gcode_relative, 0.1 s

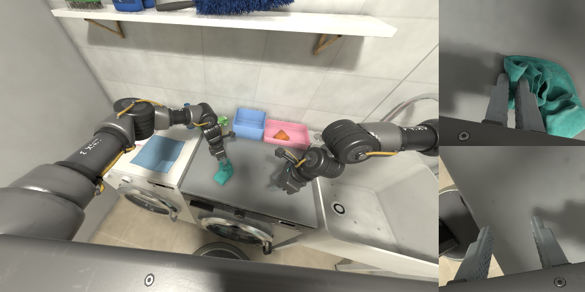R 397 -181 426, 15 31 -94, 90 -43 0, 44. L 553 19 321, -9 -30 -95, -94 -29 18, 9. Base. Head 5 50. Camera 127 7 948, 64 6 -77, 9 -100 0

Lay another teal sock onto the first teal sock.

T2 G91 G1 X0.2 Y0.2 Z-0.5 A0.0 B0.0 C0.0 S6.1
